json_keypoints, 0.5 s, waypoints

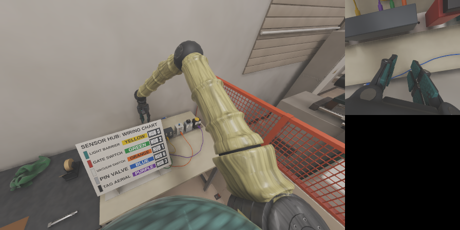R 865 -129 1014, -6 0 -100, 46 89 -3, 37. Base. Camera 127 -36 1676, 69 -32 -65, -42 -91 0
{"arm": {"points": [872.7, -129.3, 1134.1, 851.9, -154.5, 1015.2, 878.2, -104.0, 1013.6]}, "base": [0.0, 0.0, 0.000]}

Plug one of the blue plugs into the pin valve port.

{"arm": {"points": [880.4, -30.0, 1135.0, 879.4, -67.2, 1017.4, 871.5, -10.9, 1013.5]}}
